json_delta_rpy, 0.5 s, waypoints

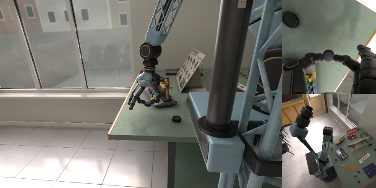R 370 411 71, -3 8 -100, -31 95 8, 27, tips 0 -28 159, 30 96 176, 0 23 160, -30 96 176. Base. Camera -405 337 441, 92 13 -38, 12 -99 -5

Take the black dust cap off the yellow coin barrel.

{"arm": {"position": {"x": -9.5, "y": 2.4, "z": -55.3}, "rotation": {"roll": 0.7, "pitch": 0.1, "yaw": 0.0}, "grip": 0.08, "thumb": {"thumb_x": 0.0, "thumb_y": 8.4, "thumb_z": -4.1}, "index": {"index_x": 0.0, "index_y": 0.4, "index_z": -0.3}, "middle": {"middle_x": 0.0, "middle_y": -12.5, "middle_z": -6.0}, "ring": {"ring_x": 0.0, "ring_y": 0.4, "ring_z": -0.3}}}
